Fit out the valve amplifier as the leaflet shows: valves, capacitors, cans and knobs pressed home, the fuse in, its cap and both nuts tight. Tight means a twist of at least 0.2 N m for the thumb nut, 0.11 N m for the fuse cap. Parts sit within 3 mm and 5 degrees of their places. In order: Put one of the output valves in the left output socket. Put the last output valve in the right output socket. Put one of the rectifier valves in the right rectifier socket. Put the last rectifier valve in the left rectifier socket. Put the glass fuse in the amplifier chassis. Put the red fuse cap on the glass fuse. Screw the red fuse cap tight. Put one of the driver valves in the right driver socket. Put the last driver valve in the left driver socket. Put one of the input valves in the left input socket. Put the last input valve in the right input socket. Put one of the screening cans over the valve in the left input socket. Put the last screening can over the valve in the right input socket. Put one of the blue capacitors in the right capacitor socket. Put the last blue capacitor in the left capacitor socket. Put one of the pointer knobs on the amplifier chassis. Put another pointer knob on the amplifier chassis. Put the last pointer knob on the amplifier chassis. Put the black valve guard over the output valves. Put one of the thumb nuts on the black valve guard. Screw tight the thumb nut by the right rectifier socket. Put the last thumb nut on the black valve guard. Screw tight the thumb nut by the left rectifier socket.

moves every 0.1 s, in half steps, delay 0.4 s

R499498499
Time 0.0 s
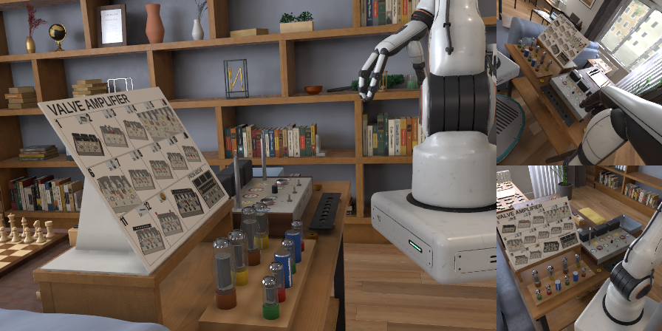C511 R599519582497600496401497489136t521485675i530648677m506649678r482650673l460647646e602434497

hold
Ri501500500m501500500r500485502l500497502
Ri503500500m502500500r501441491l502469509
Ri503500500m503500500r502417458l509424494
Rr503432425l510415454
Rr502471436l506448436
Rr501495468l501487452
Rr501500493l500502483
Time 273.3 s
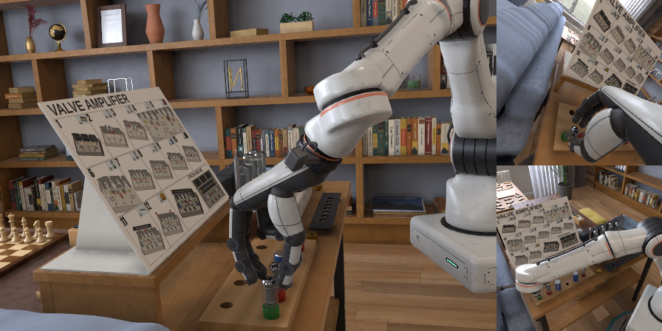C511 R500573422495600500422496563031t521540677i534592678m509593678r486557594l470556584e596476480

hold
hold
Rt500503500i500496500m500497500
Rt500505500i500494500m500495500
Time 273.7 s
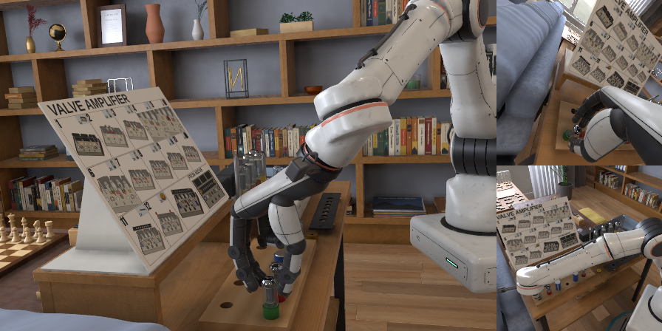C511 R500575422495600500422496563031t521540677i534592678m509593678r486557594l470556584e595477479

Rt500505500i500493500
Rt500504500i500493499m500495500
Rt500504500i500493499m500495500
Rt500499500i500499500m500495500
Rm500495500
Rm500495500
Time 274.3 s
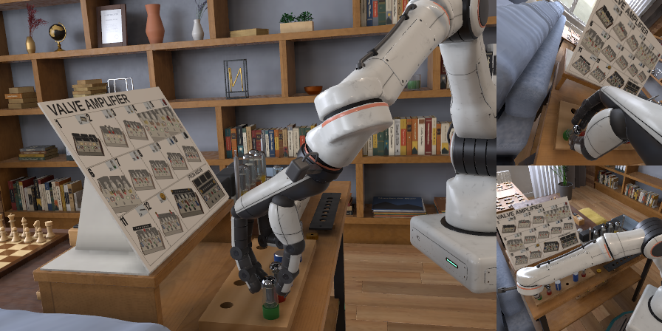C511 R500575422495600500422496563023t522544677i534587679m509589678r486557594l470556584e595477479

Rm500495500
Rt500506499i499496499m500499499
Rt501514497i499493498m500496498r500501496l501500497
Rt501516496i499492498m500495497r500500496l501501496
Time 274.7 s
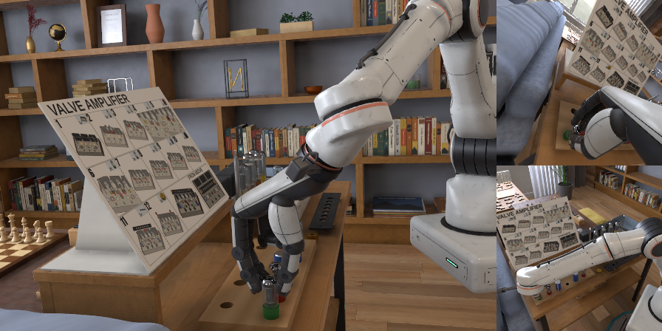C511 R500575422495600499422496563018t521544677i534584679m509582678r486557594l470556584e595477479

R501494501t502517495i498491497m500493496r500500496
R500490503t502519494i498489496m499491496r500500496l501501496
R500486503t502520494m499491496r500500496
R501480501r500501496l500501497
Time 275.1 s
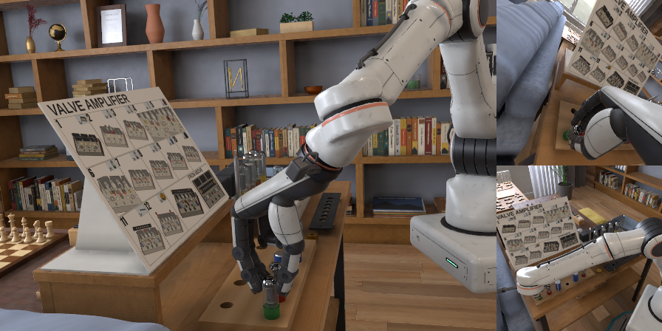C511 R500575422495600500422496563016t521544677i534583678m509580678r486557594l470556584e595477479

R503468503500502500500i497488496r500501496l500501497
R505452507500504500500m500493497r500501496l500501497
R505430513500506500500
R504416522500510500500t502521493m500493496r499501497l500501497
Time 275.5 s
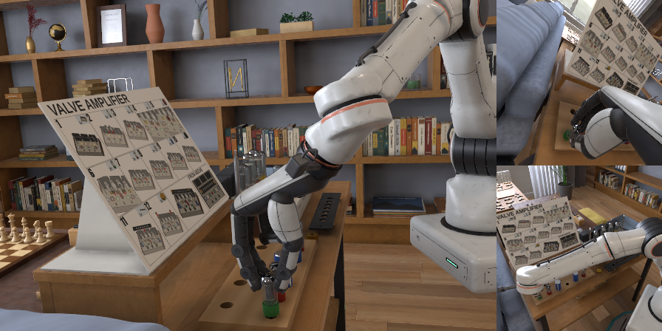C511 R500574422495600500422496563013t521547676i534583678m508579677r486557587l470557578e595476480

R509430546499516499500
R515450570499520499500t502524492i497486495m500491496r499502498
R515468587501524499500t502526491i497484494m500490495
R516478593503526500500t502528490i497483494m499489495r500502499l500500499
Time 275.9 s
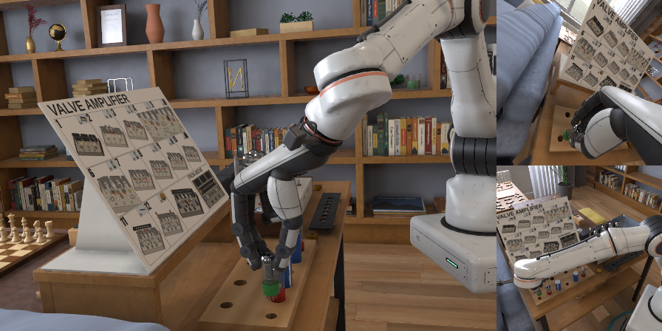C511 R500564423495600500424496565013t521547676i534583678m508578677r486558583l470558575e597474482

R517484594501526499500r500502499
R519484595501526499500
R516482596501526499500
R516482596503526500500
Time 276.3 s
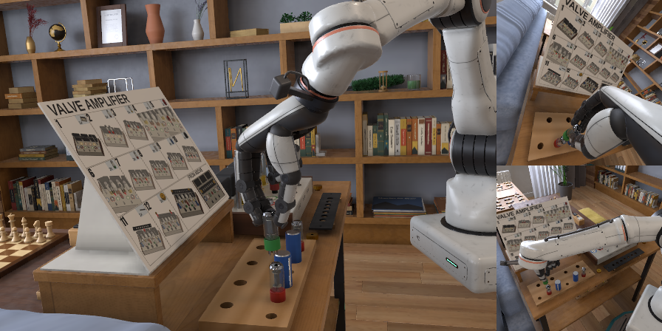C511 R503552437495600499434497575012t522547676i534583679m509579677r486560580l469559573e601469490

R519484595503526500500
R519484595503526497500
R516482598503526497500
R514484597503526500500
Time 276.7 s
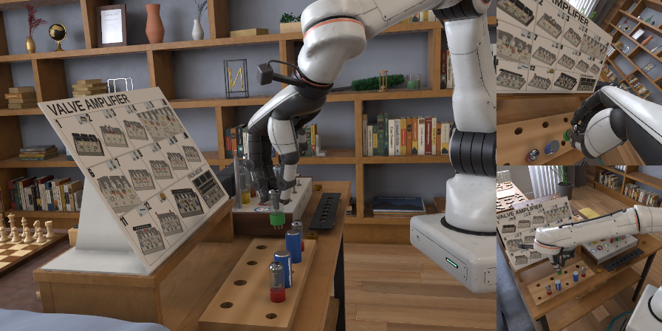C511 R506548458495600500450498587012t521548676i535583679m508578677r486561579l469559572e606465499

R514488597503526500500
R512490597503526497500
R509492597503528497500
R507494599503526500500
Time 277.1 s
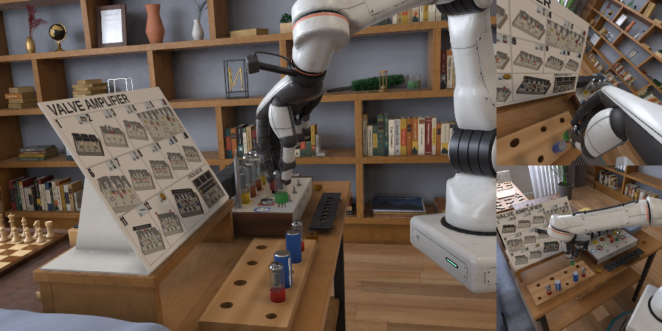C511 R510545478495600500468498595011t521548676i535583679m508578677r486561579l469559572e612462507

R505496599503526500500t504527490i496483493
R503496600503526500500
R502498596504526498500
R502500596504526498500
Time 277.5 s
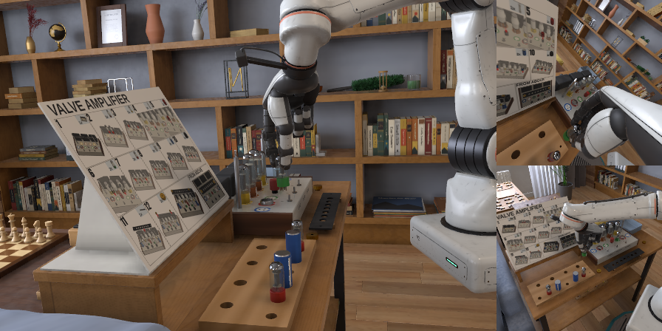C511 R512542500496600501487498599011t521548676i535583679m508578677r486561579l469559572e616461512

R502502599503526500500
R502502599501524499500
R499504599503524500500
R496510596503524500500
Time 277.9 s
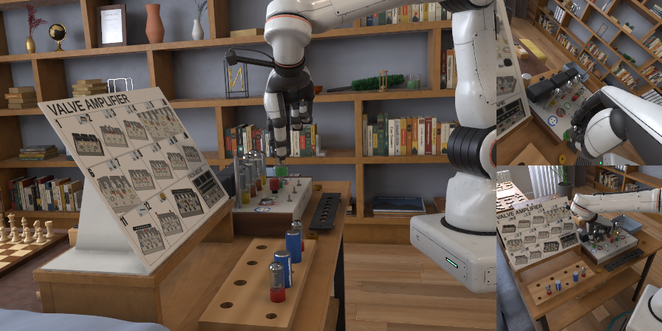C511 R514541521496600502506498600011t521548676i534583678m508578677r486561579l469559572e617460516

R488530584503518500500
R480552566503510500500
R481566545503506500500i496482493m500490495
R484564526
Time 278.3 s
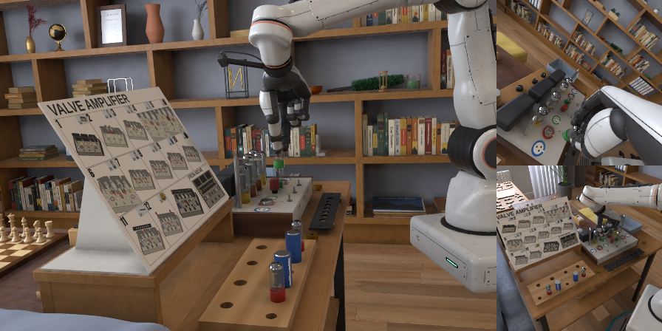C511 R514542540497600502523498597011t521548676i534583678m508578677r486561579l469559572e614461518

R491552510
R497538503
R501520501
hold
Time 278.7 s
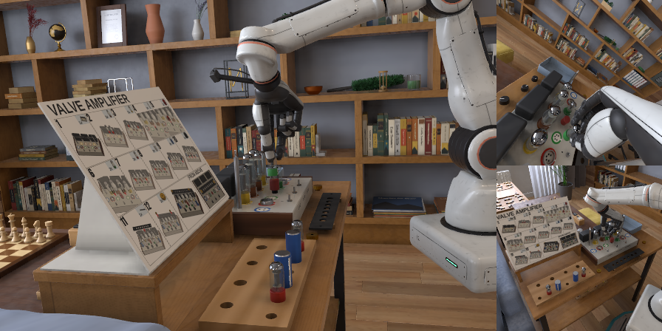C511 R511552558498600503534498594011t521548676i534583678m508578677r486561579l469559572e606463520

hold
R504502496503496503500t503520494i496484494m500493497r500500499l500501500
R504506490507492504500t503518495i497485495m500494498
R504506493506494503500
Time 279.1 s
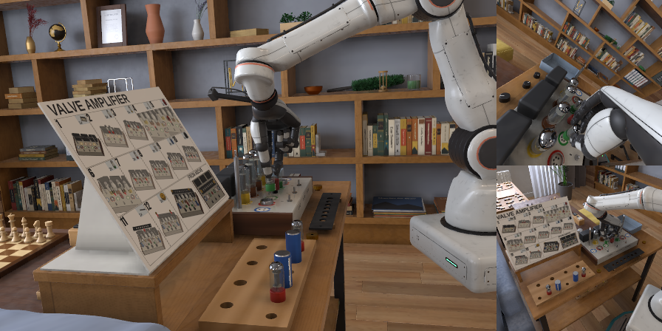C511 R509561559498600504534497594011t521548676i534583678m508578677r486561579l469559572e602464520

R501504499
R501506501
hold
R503504500
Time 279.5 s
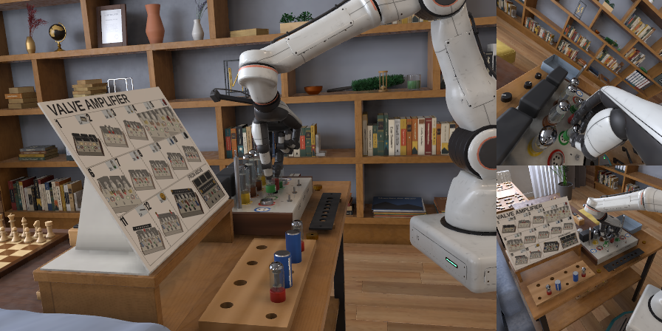C511 R509561558496600506532495595012t521547676i534583678m508578677r486561579l468560572e603463520

R501504501
R500506500
R500506500t504521493i496485494m500494497
R503508500t504524492i496484493m500493496
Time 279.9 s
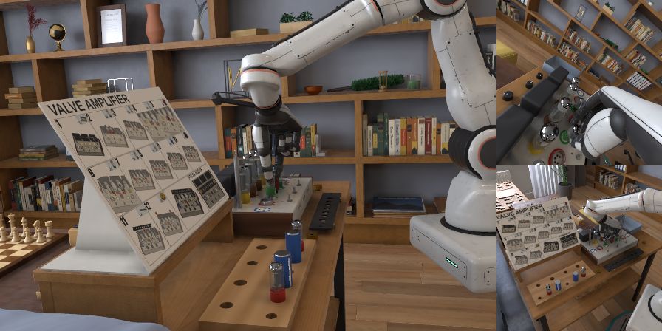C511 R509563558496600507531494595012t521547676i535583678m508578677r486561579l468560572e603463520

R503508500t505526491i496482493m500492496
Rt505528490i496482493m500491496
R501506501
Rt505527490
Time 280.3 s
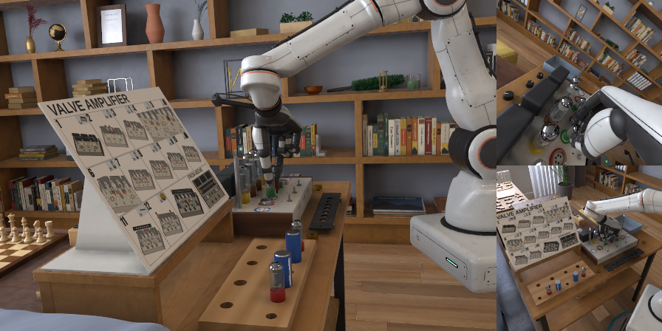C511 R509563558496600507531494595012t521547676i535582678m508578677r486561579l468560572e603463520

hold
hold
R501508499
R501512499
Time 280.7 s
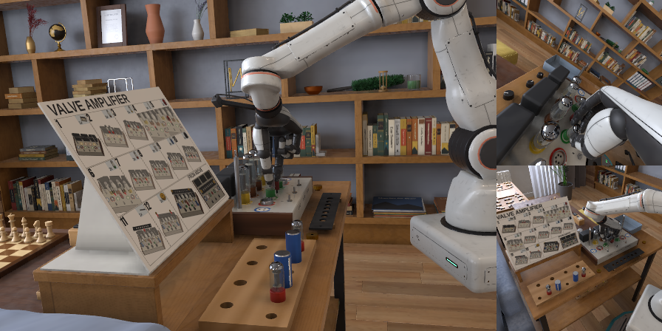C511 R509564558496600507530494595011t521548676i535582678m508578677r486561579l468560572e603463520

R503514500
R503516500
R500516500
R500516500
R501518499
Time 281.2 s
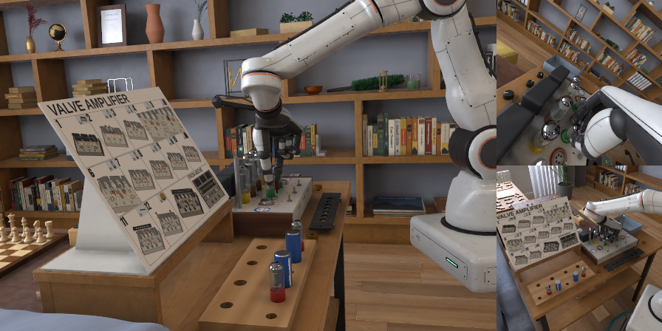C511 R509564558496600507530494595011t521548676i535583678m509578677r486561579l468560572e603463519

R501522499i495481493
Rt503527490i496485494m499489494
hold
hold
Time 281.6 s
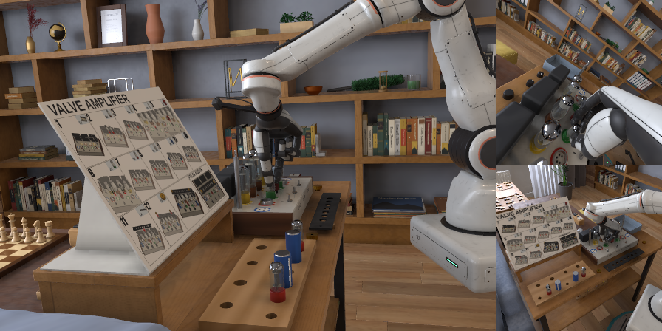C511 R509565558496600508531494595011t521548676i535583678m509578677r486561579l468560572e602464520

R503520500499500499500
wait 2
R503514500
R503510500
R503504500
R503500500
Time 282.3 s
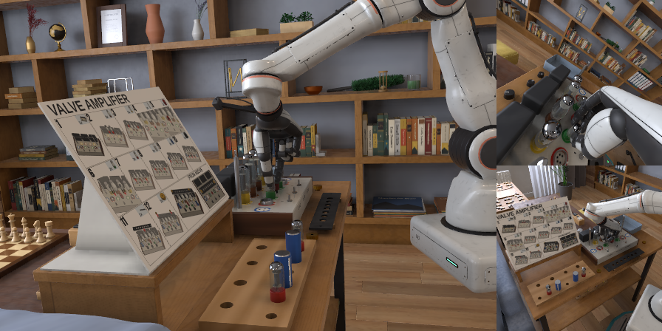C511 R509566558495600508530494595011t520549675i534583678m508579676r486561579l468560572e602464520

R503496500
R503494500
R503492500
hold
hold
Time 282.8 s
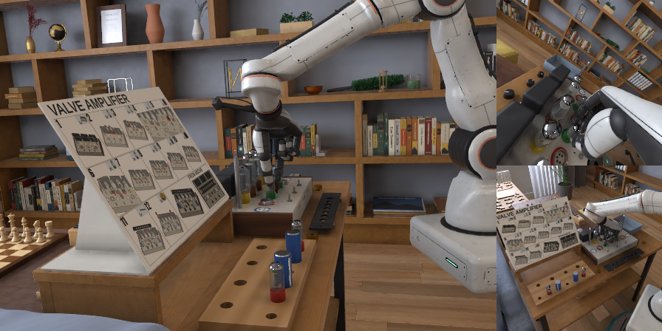C511 R509565558496600507530494595011t520549675i534583678m508579676r486561579l468560572e603464520

R501494501t502514496i498492498m500494498
R501496501t501500500i500499500m500499500
Rt500499500i500501500m500501500
Rt500499499i500501499m500502499
Rt500499499i500502499m500502499
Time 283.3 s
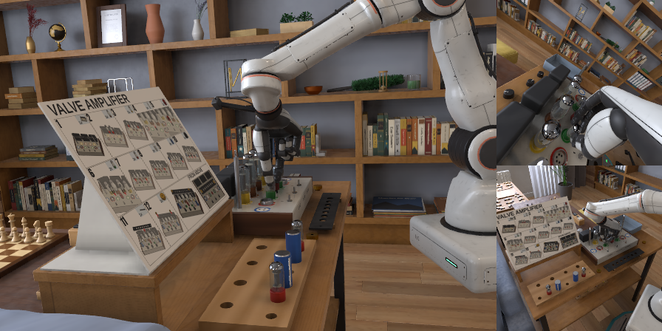C511 R509565558496600507530494595011t520549675i534583678m508579677r486561579l468560572e603464520

Rt500498500i500502500m500503500
Rt500494501i499506500m500509501r500498505l501498505
Rt501495501i499505500m501509501l500499505
Rt501498501i499503500r500497510l501498506
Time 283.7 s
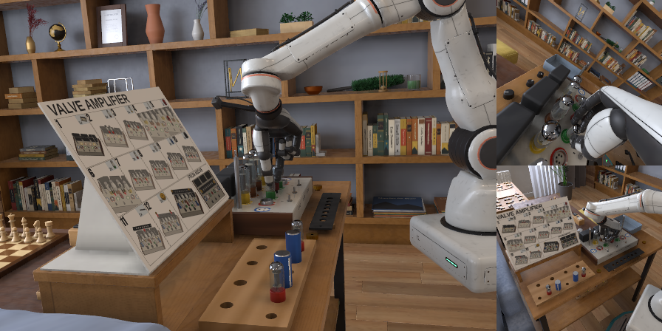C511 R509565558496600507530494595016t520546676i535586678m508580677r486561579l468560572e603463520

Rl502496505
R503500500r500500505l502497505
R501500499r500500503l501499505
R501500499r500500503l500500503
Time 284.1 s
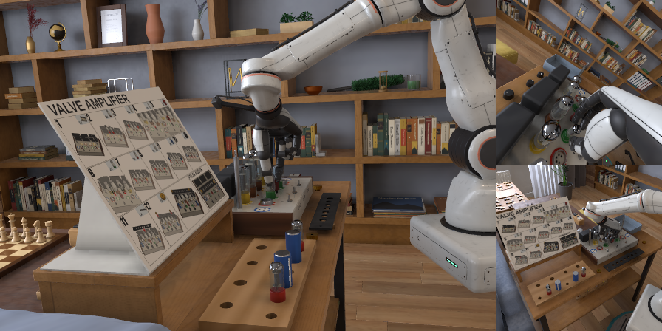C511 R509565558496600507530495595027t520541676i534591678m508589677r486559583l468558576e603463520

Rl500500502
Rr500499502l500500501
hold
R503488500r500500501
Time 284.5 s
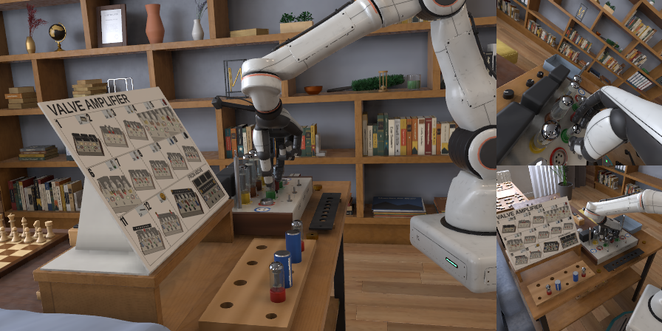C511 R509565558496600507530495595029t521541677i533592678m509591678r486558590l470555581e603464520

R506468500
R508444494500496500500
R513426482500492500500
R522432461499484501500m500501500
R532452435499474504500
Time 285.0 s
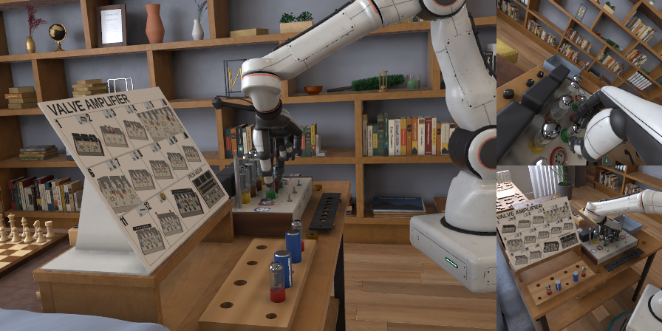C511 R509565558496600507530494595029t521541677i533592678m509591678r486557594l470555584e603463520

R537468420499468504500
R536472416497466503500
R530478422497466503500t500499500
R522484425497466503500
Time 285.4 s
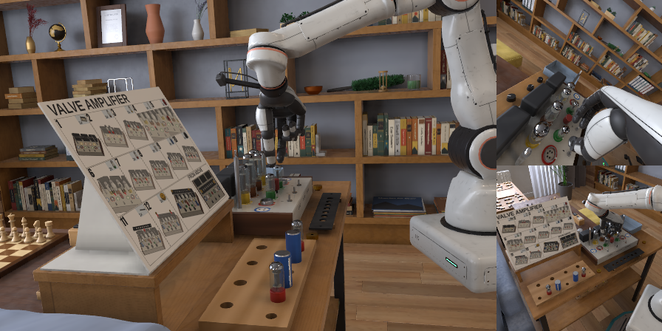C511 R512550553495600506524495597029t521542677i533592678m509591678r486557594l470555584e613461519

R512492430497466503500
R504498436496466502500
R499500439496466502500
R496504442496464504500
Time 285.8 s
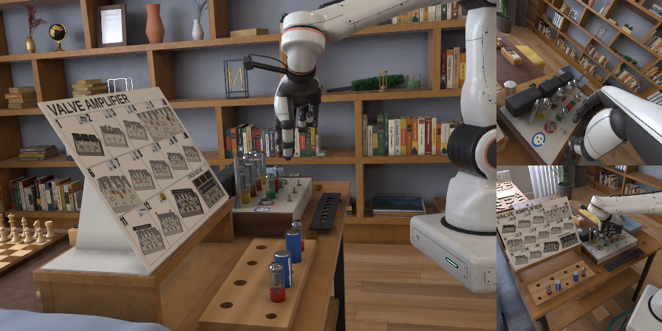C511 R519544535490599504499495600029t521541677i533592678m509592678r486557594l470555584e630459519

R493506442496464504500
R492508444494466503500
R492508444496466504500
R492508444496464504500
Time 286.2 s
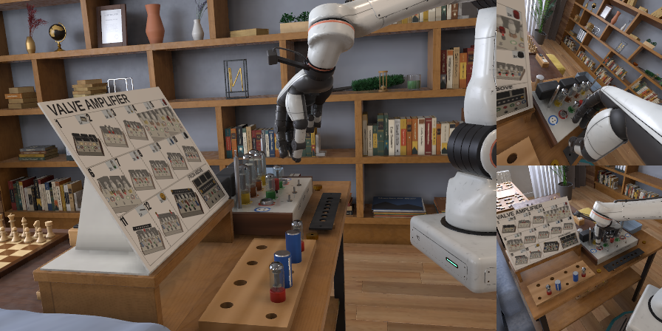C511 R519543520487599501473496596030t521541677i533592678m509592678r486557594l470555584e637460522

R492508444494464503500
R490508445494466503500
R489508444494466503500
R489508444493466505500
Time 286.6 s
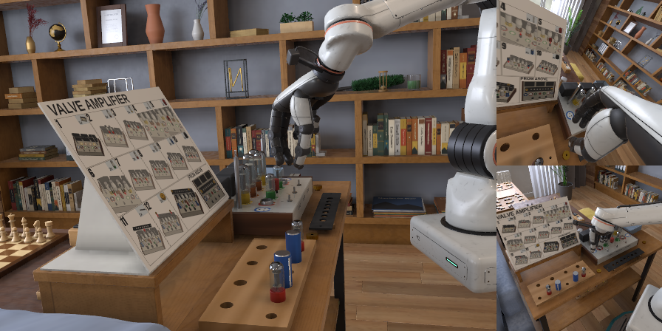C511 R517545506485599496449496586030t521541677i533592678m509592678r486557594l470555584e640460524

R489508447493466505500
R489506447494466503500
R490506445494466503500
R489508444494466503500
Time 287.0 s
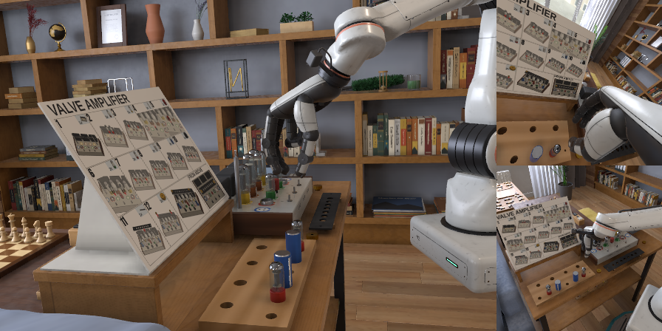C511 R516546494485598490430497571030t521541677i533592678m509592678r486557594l470555584e641461526

R490510445494466503500
R489510444493464502500
R487512443493466502500
R485514443493466502500
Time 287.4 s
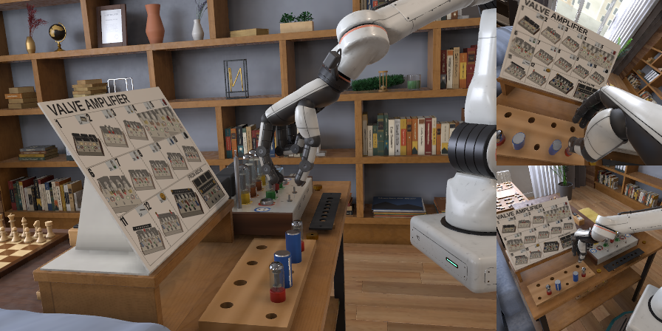C511 R513548479487598483412497548030t521541677i533592678m509592678r486557594l470555584e641460526

R484516440493466502500
R483520439493466502500
R481526434494466500500
R478534432494466500500
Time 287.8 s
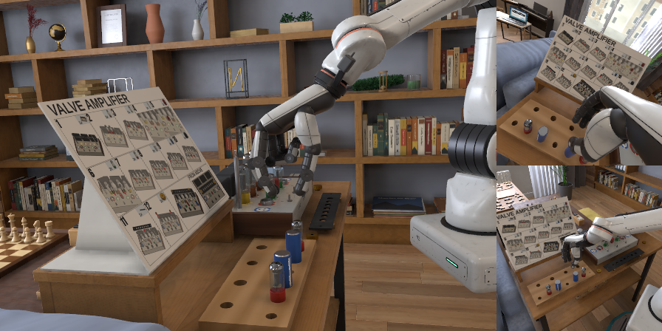C511 R511550465492597478403497523030t521541677i533592678m509592678r486557594l470555584e637460524

R478540432496468502500
R480540439496472502500
R483534450496478502500
R487526464496484502500
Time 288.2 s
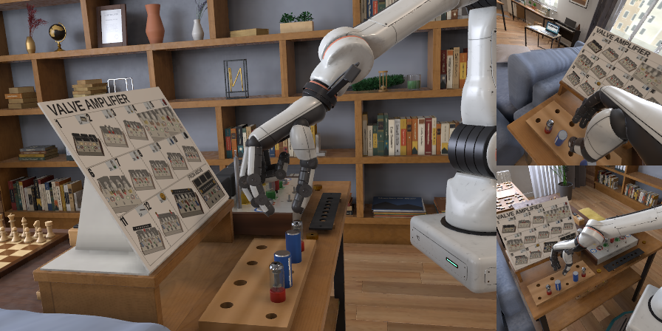C511 R509554453497597474400497501030t521541677i533592678m509592678r486557594l470555584e629459519

R493516478496492502500
R497506492497498500500
hold
R500498503
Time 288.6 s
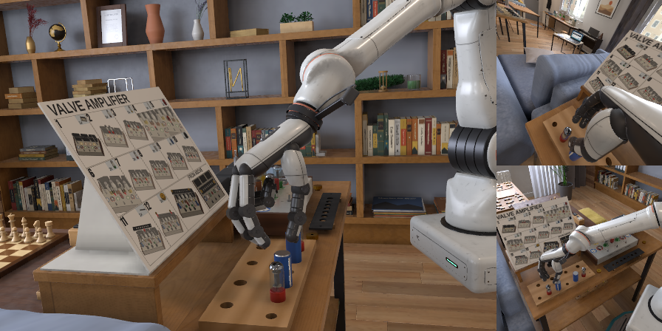C511 R505563437504596474403497477030t521541677i533592678m509592678r486557594l470555584e616461512

hold
hold
hold
R500496503
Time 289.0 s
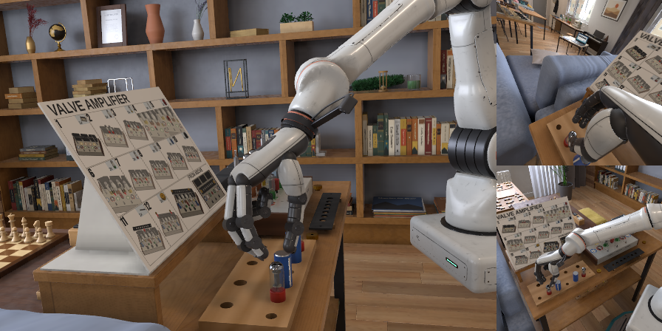C511 R504565433505596473404497471030t521541677i533592678m509592678r486557594l470555584e613461510

hold
R500498503
hold
hold
R501504501
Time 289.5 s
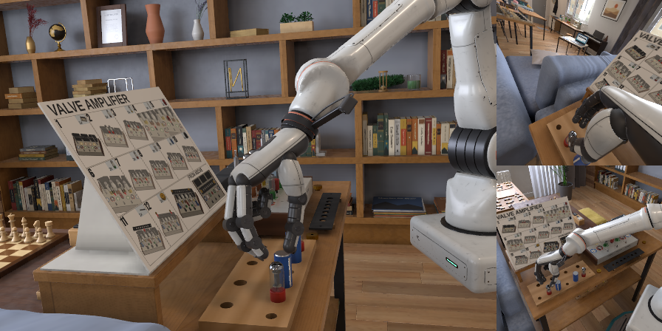C511 R504565433505596473404497472030t521541677i533592678m509592678r486557594l470555584e613461510

R501512501
R501520501
R501526501
R501530501
R501528501
